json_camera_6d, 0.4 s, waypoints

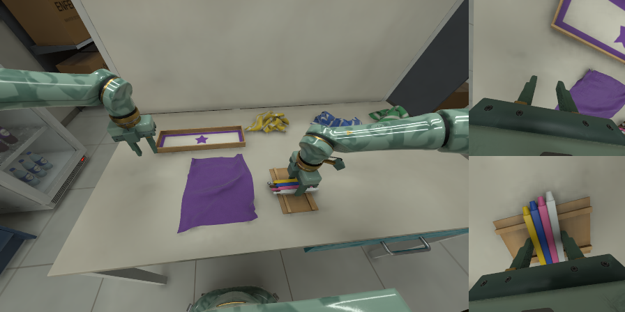R 213 102 555, 0 66 75, 10 75 -65, 54. L -295 -18 534, 0 66 75, 96 -20 18, 39. Base. Head -6 49. Camera 1309, 0 -66 -75
{"right": {"position": [0.213, 0.102, 0.555], "rotation": [0.995, -0.074, 0.060, 0.095, 0.750, -0.655], "gripper": 0.054}, "left": {"position": [-0.295, -0.018, 0.534], "rotation": [-0.267, -0.724, 0.635, 0.964, -0.198, 0.180], "gripper": 0.039}, "base": [0.000, 0.000, 0.000], "head": [-0.097, 0.850]}

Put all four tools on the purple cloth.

{"right": {"position": [0.212, 0.099, 0.552], "rotation": [0.995, -0.074, 0.060, 0.095, 0.750, -0.655], "gripper": 0.045}, "left": {"position": [-0.296, -0.018, 0.534], "rotation": [-0.267, -0.724, 0.636, 0.964, -0.198, 0.180], "gripper": 0.039}, "base": [0.000, 0.000, 0.000], "head": [-0.096, 0.850]}
